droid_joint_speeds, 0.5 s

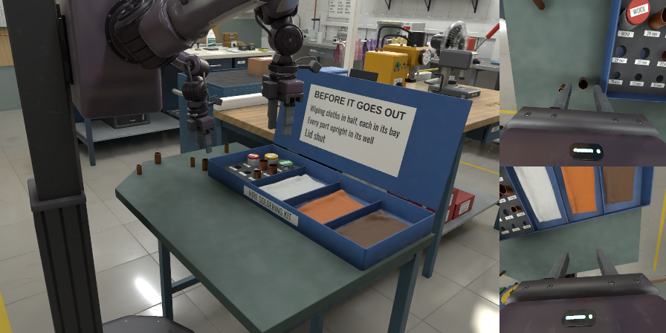R joints 128 49 -120 126 -75 19 163, 391 -193 282, -1 0 -100, 0 -100 0, 53. L joints 75 66 -102 120 -64 -27 147, 387 261 86, 17 3 -98, 14 -99 0, 42. Torso joints 784. Base. Camera -146 -984 562, 46 80 -37, 87 -49 3

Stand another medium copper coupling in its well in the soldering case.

[0.00, 0.00, 0.00, 0.00, 0.00, 0.00, 0.00, 0.52, -0.03, -0.02, -0.01, -0.02, 0.03, -0.02, -0.01, 0.62, 0.000, 0.000, 0.000, 0.000]
